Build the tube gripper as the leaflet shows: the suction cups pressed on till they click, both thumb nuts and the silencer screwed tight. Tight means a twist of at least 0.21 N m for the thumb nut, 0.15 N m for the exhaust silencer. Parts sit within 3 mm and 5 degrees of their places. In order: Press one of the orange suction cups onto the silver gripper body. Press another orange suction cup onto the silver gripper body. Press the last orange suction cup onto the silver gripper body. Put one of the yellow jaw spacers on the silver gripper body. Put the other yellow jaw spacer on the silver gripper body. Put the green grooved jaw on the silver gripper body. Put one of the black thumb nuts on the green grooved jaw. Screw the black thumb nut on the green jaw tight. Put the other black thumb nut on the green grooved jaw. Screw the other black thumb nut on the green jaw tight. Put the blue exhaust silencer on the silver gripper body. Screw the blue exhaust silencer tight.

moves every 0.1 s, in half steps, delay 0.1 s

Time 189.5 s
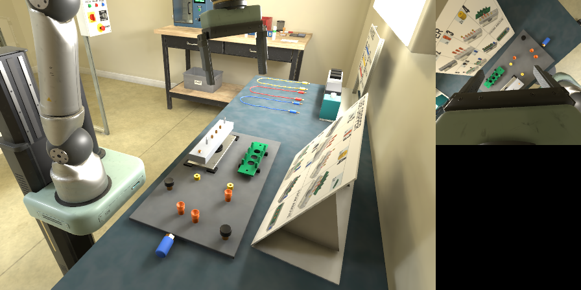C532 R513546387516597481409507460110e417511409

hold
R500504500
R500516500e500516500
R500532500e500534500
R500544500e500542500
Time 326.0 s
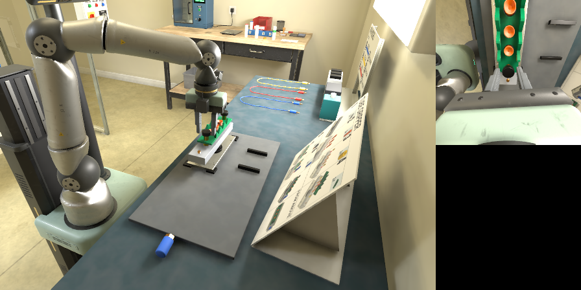C532 R496604430500600500598500483036e407535413

R500500500500394500500
R500500500500392500500
R500500500500392500500
R500500500500392500500
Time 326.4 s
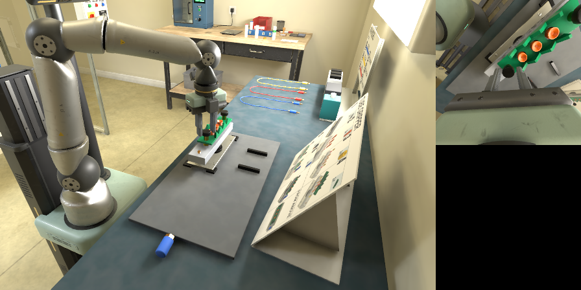C532 R496604430500600500585500552036e407535413

R500500500500392500500
R500500500500394500500
R500500500500394500500
R500500500500392500500
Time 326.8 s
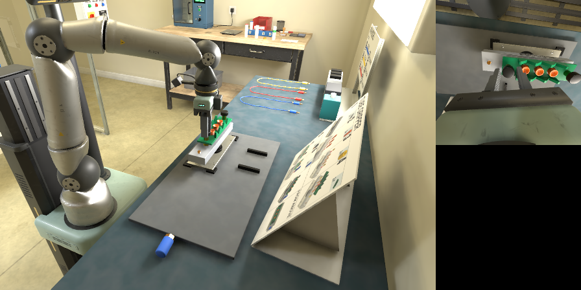C532 R496604430500600500509500600036e407535413

R500500500500392500500
R500500500498392499500
R500500500498392499500
R500500500500392500500
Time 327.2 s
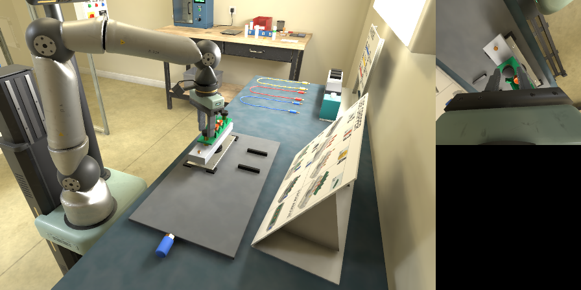C532 R496604430500600500432500573036e407535413

R500500500500394500500
R500500500500392500500
R500500500500392500500
R500500500500394500500
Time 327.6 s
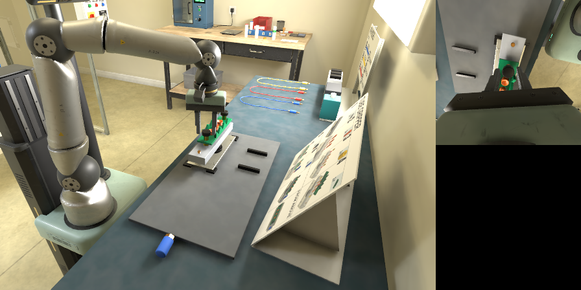C532 R496604430500600500400500509036e407535413

R500500500500392500500
R500500500500392500500
R500500500500394500500
R500500500498394499500
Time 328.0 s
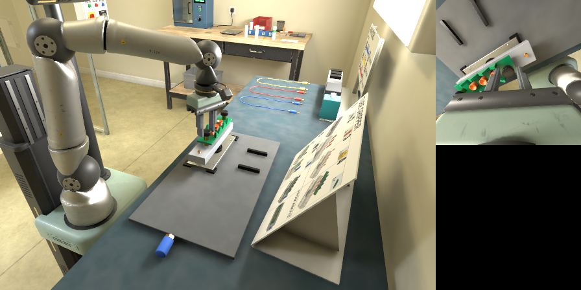C532 R496604430499600500434500425036e408535413

R500500500500392500500
R500500500500416500500
R501500498501462498500
hold
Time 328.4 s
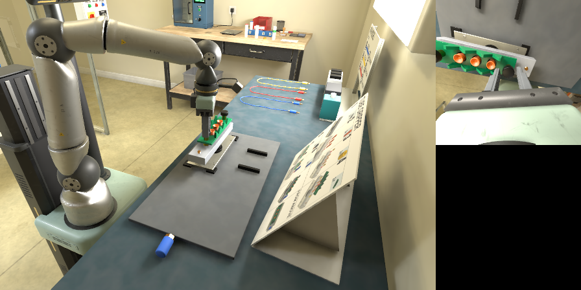C532 R496604430500600500493500400036e408535413

R500500500500500500500
R500500500500500500478
hold
hold
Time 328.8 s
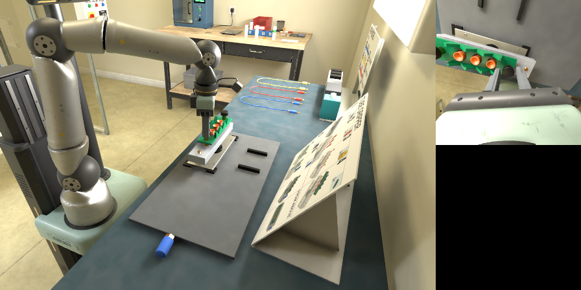C532 R496604430500600500497500400026e407535413

hold
R500500500499524502500
R500500500499566502500
R500500500500594500500
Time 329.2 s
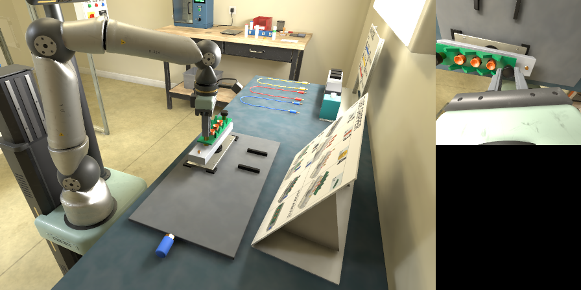C532 R496604430500600500482500402026e407535413

R500500500500602500500
R500500500500604500500
R500500500500604500500
R500500500500602500500
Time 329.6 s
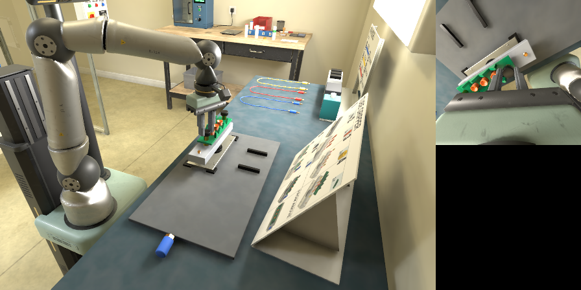C532 R496604430500600500417500444026e407535413

R500500500500602500500
R500500500500602500500
R500500500500604500500
R500500500500604500500
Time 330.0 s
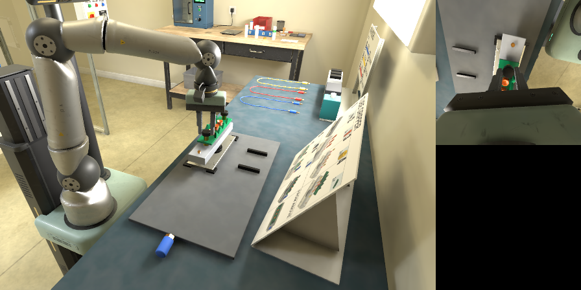C532 R496604430500600500402500519026e407535413

R500500500500602500500
R500500500500602500500
R500500500500604500500
R500500500500604500500
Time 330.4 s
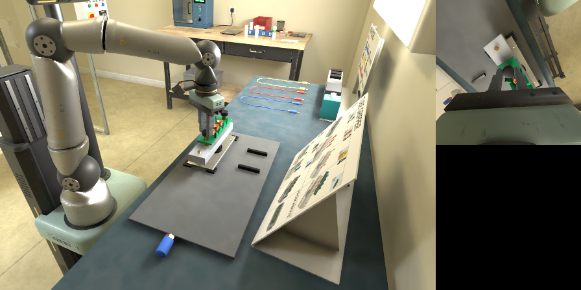C532 R496604430500600500446500584026e407535413

R500500500500602500500
R500500500500602500500
R500500500500604500500
R500500500500604500500
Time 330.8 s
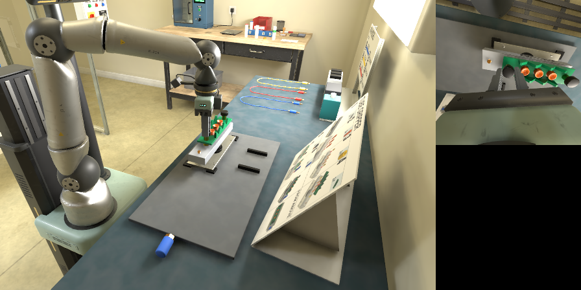C532 R496604430500600500512500599026e407535413

R500500500500602500500
R500500500500602500500
R500500500500604500500
R500500500500604500500
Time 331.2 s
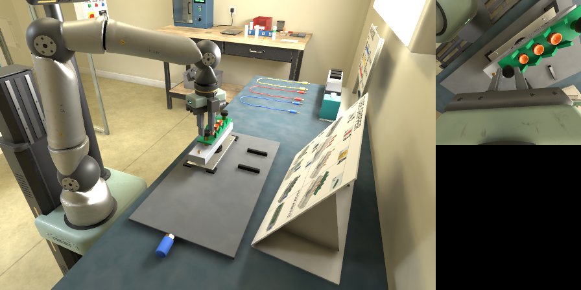C532 R496604430500600500585500553026e407535413

R500500500500604500500
R500500500500604500500
R500500500500604500500
R500500500500606500500
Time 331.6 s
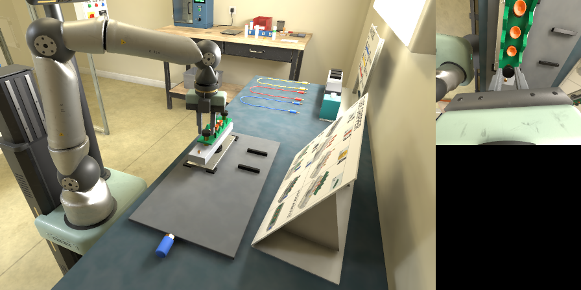C532 R496604430500600500597500476026e407535413

R500502500500606500500
R500502500500580500500
R498502499500538500500
hold
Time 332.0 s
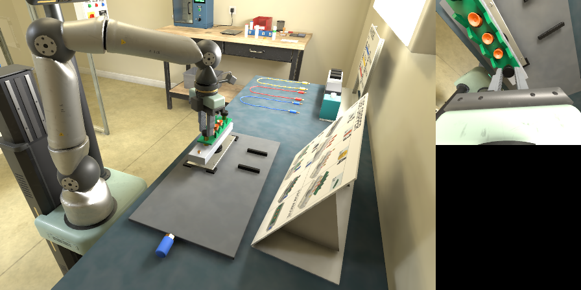C532 R496604430500600500563500423026e408535413

hold
R500502500500502500510
hold
hold
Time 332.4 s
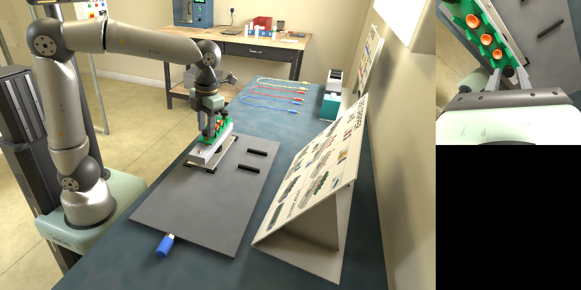C532 R496604430500600500562500421036e407535413

hold
R500498500500500500503
R498482496
R497468488501498498500
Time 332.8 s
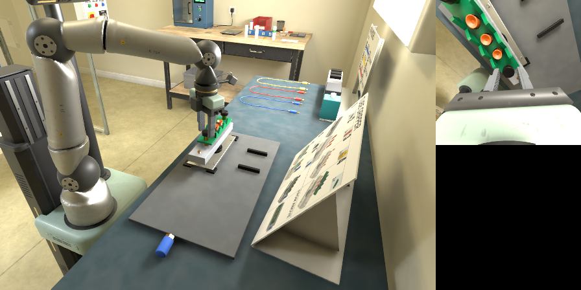C532 R496603430500600500561500421039e407535413

R491468463506494495500
R485476436514490491500
R482486418520486487500
R480498407522484484500
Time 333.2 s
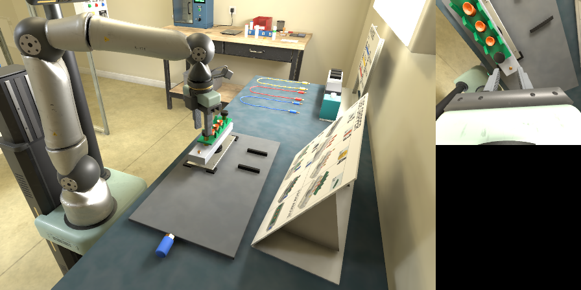C532 R493597420505600508566503425039e401534413

R478504403523482482500
R478508406526482482500
R480512407526482482500
R477514405523482482500
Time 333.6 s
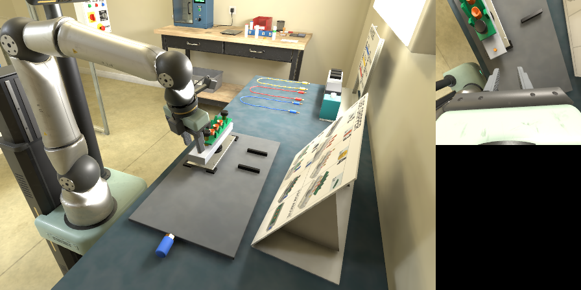C532 R489598401514596525575506434039e394535412

R476518406523482482500
R477520408525480484500
R479522409525480484500
R479526409524482481500
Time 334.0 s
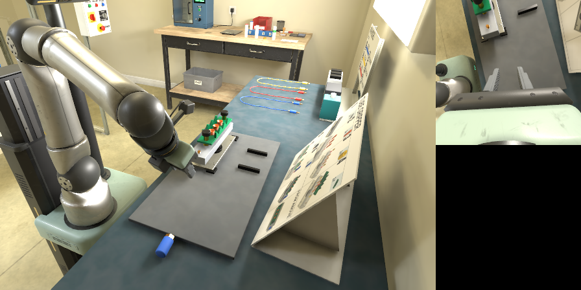C532 R483602378522585548585507448039e401534408

R478530410524482481500
R478534410525480484500
R478542416524482485500
R480548427522484484500
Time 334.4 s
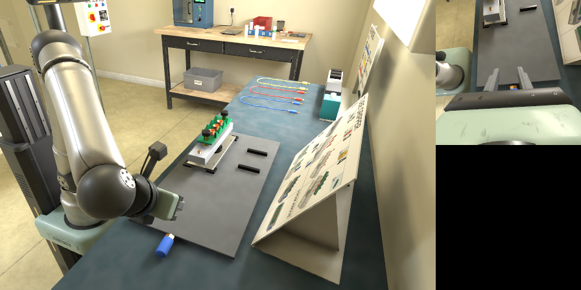C532 R478609357525570567592503462039e419538395

R486550452514490488500
R494546475506494495500
R498526493
R500508497
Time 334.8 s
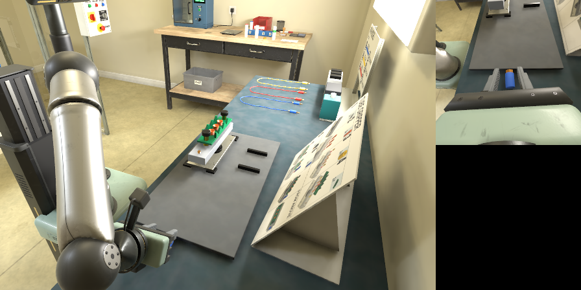C532 R476619348525561575595500469039e431545381

hold
hold
R501520498
R501542498
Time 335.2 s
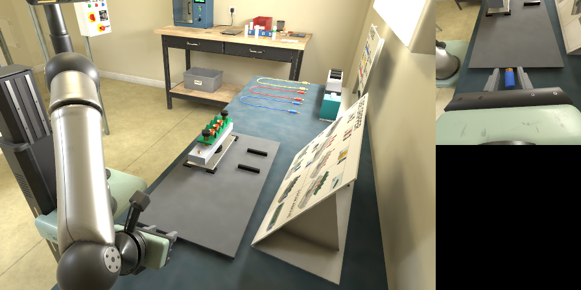C532 R475620348525562575595500469039e431545381

R501546498
R500538500
R500524500
R500508500
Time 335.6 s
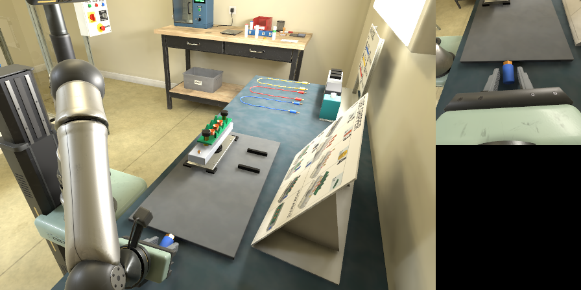C532 R476628348524561575595500469039e434548378

hold
R500500500500502500473
hold
hold
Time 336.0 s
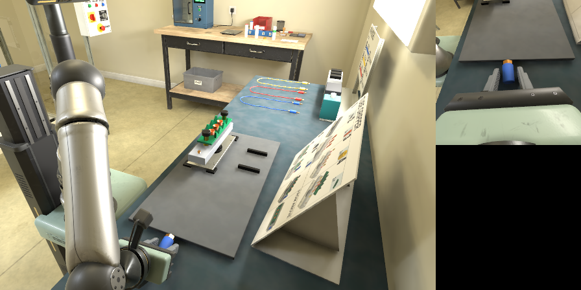C532 R476630348525562575595500468039e435548377

hold
hold
hold
hold
hold
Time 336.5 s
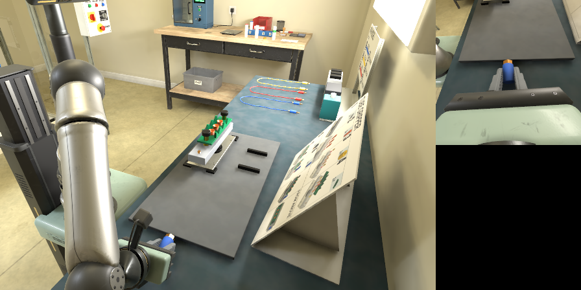C532 R476630348525562575595500468023e434548378

R500496500
R500478500
R499462502497498500500
R500460507490496500500
R504468515484494498500
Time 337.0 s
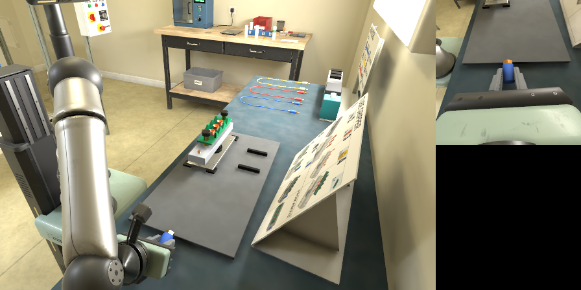C532 R475625348525562574595500469023e433546379

R504478521474490498500
R503486522468488499500
R502490524467486497500
R503492525467486497500
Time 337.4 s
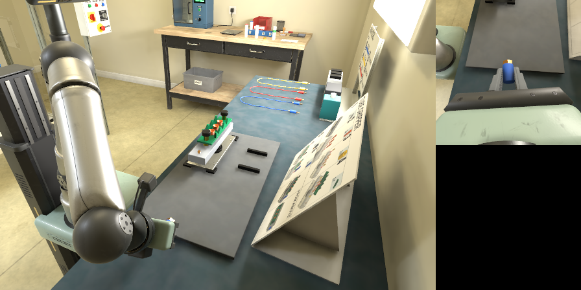C532 R476620352521575563597493476023e426541389

R505494526465486496500
R505494526465486496500
R505496526467488497500
R505496526467488497500
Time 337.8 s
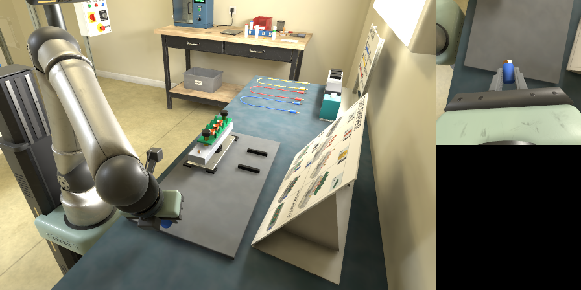C532 R477618358517588543599486490023e415536400

R503496525464488498500
R505498526464486498500
R507498528467486497500
R505498526467488497500
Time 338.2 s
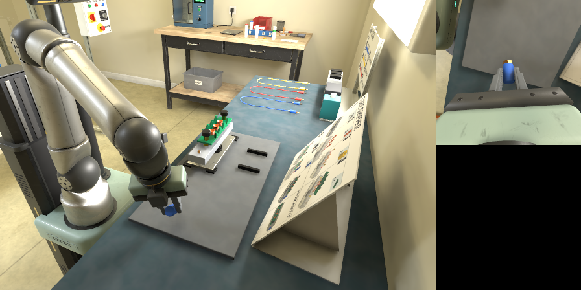C532 R478618364515597520599484504023e402534407

R505498526467488497500
R508498526467486497500
R508498526467486497500
R505500526465486496500
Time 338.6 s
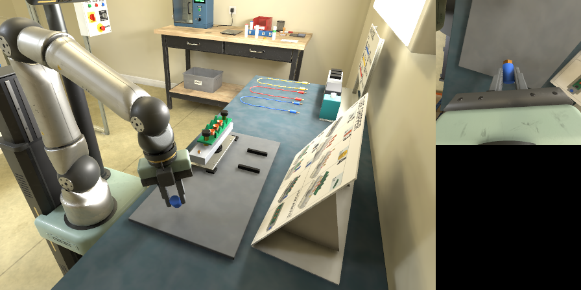C532 R480617370517599496597484518023e393535412

R505500526465486496500
R507500528467488497500
R508502526467488497500
R508502526467486497500
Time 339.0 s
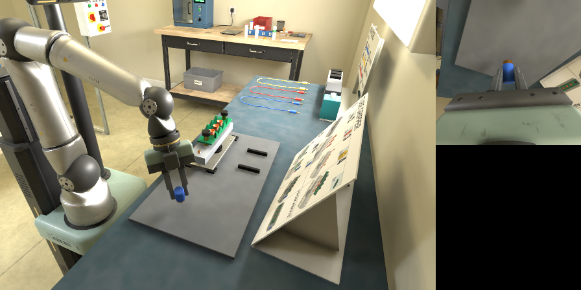C532 R481617375520595475595488530023e386535415

R508504526467486497500
R506506525468488499500
R506512522474490498500
R504516518482494497500
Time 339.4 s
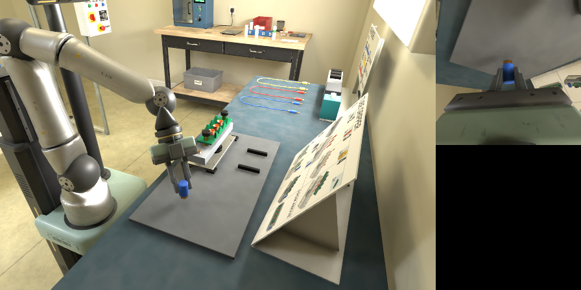C532 R483618381526583451590497543023e384536418

R503512510491498498500
R500504503
hold
hold
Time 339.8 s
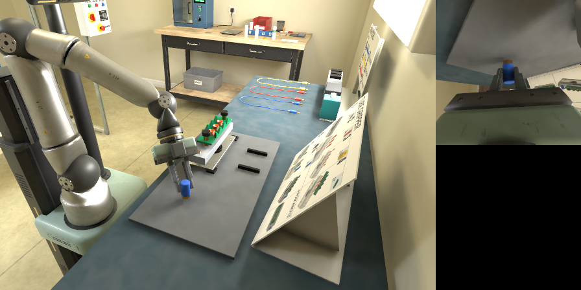C532 R483621384529579445589500546023e385536419

R500508500
R500514500
R500514500
R500508500
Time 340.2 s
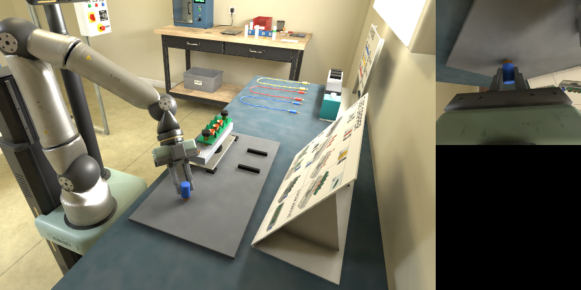C532 R484623384529579445589499546023e386536419

R500504500
hold
hold
R500502500500500500516
hold
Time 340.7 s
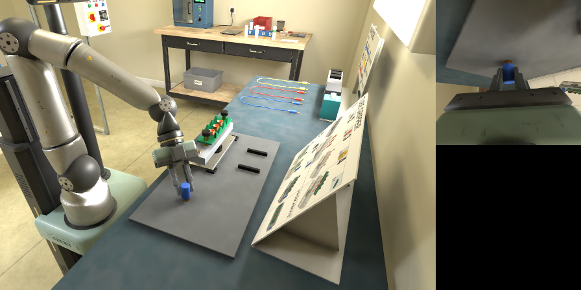C532 R484623384529579445589500546023e386536419

hold
hold
R500498500506494505500
R499498502516484509500
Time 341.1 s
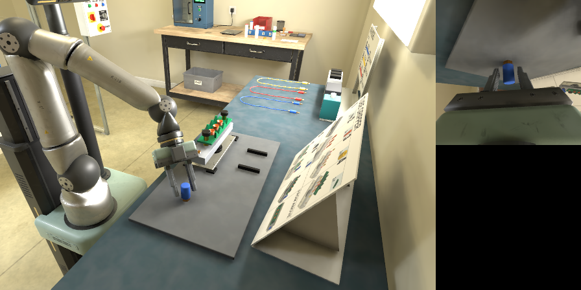C532 R484624384528579446589500546039e387536419

R499498502522480514500
R500496503524478515500
R502498501525478517500
R500496500524478518500
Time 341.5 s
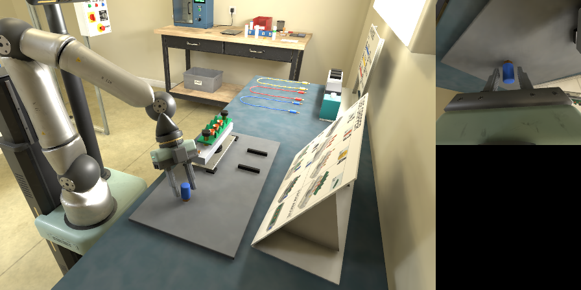C532 R483623384527589464580500559039e385536416

R500498500521476518500
R499498502520476520500
R500498500520478520500
R500496500519478522500
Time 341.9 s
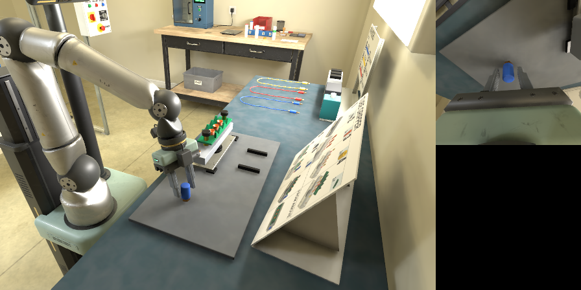C532 R483622384517597484569500573039e389535413

R500496500518478523500
R500498500516478522500
R500500500512484517500
R500500500507492508500
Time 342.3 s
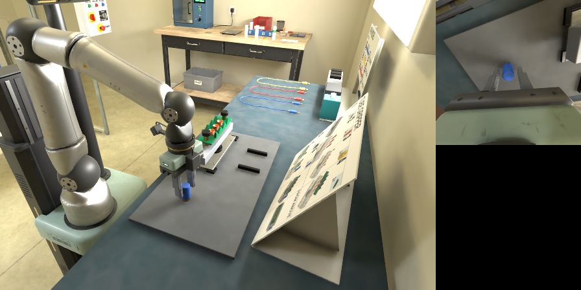C532 R483622384502600498556500583039e399534410

hold
hold
hold
hold
R501500498499500502472
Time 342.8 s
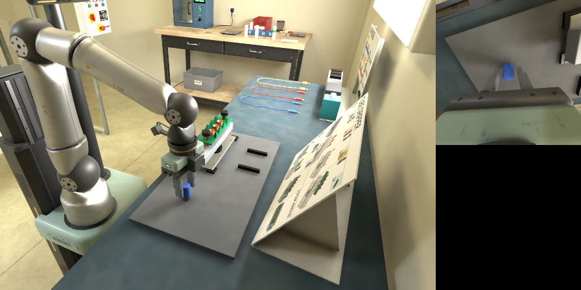C532 R483622384500600500554500584039e401534410

hold
R500500500
hold
R500498500
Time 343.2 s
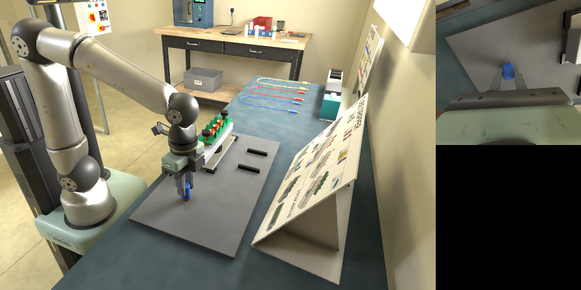C532 R483622384500600500554500584023e401534410

R500482500
R500466503500496500500
R502456507500486500500
R503452512500476500500
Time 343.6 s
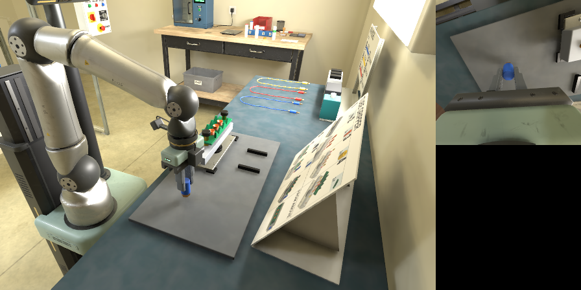C532 R483617385500600500552500586023e400534410

R503452522500470500500
R506458532500468500500
R508464539500468500500
R509468542500466500500
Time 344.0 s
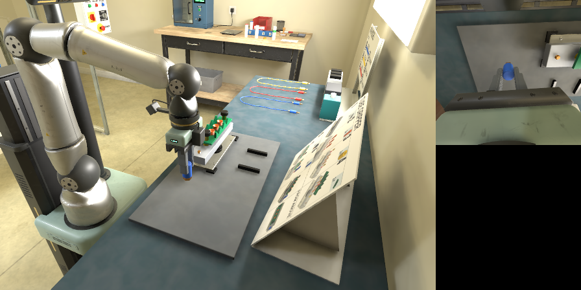C532 R484607389500600500533500594023e397534411

R511472546500466500500
R511476548502468501500
R513482550502468501500
R511486551500466500500
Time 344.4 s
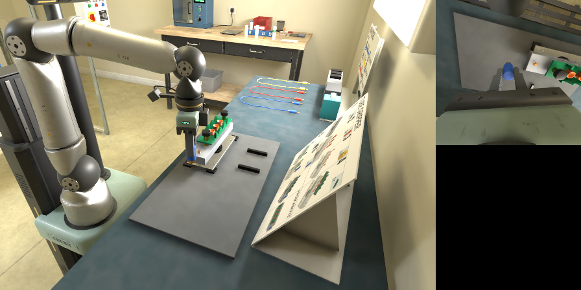C532 R487600401500600500505500600023e397534411

R510490553500466500500
R510496553500468500500
R511504548500470500500
R510508543500472500500
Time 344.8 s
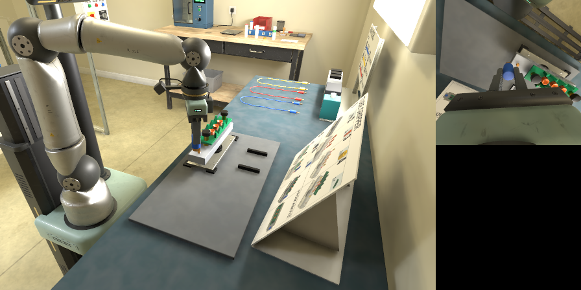C532 R489599413500600499479501598023e399534411

R507516530501482498500
R504524518501490498500
R501516508
hold
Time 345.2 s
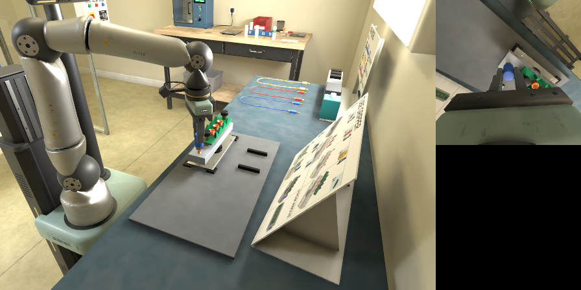C532 R491603418500600500467500594023e401534412

hold
hold
R501504498
R500510497
R498510499
